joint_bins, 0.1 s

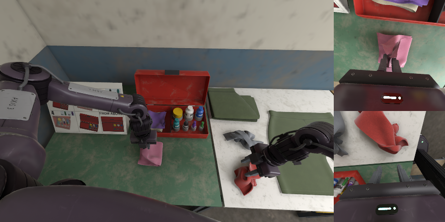R joints 83 62 -109 106 -59 3 27, 407 -237 133, -7 24 -97, -96 -26 0, 44. L joints 82 47 -117 107 -59 -14 -18, 391 209 86, 0 0 -100, 26 -97 0, 12. Torso joints 853. Base. Head 17 52. Camera 128 22 758, 59 18 -79, 30 -96 0

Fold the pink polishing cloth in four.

128 128 128 128 128 128 128 101 128 128 128 128 128 128 128 17 128 128 128 128 128 128
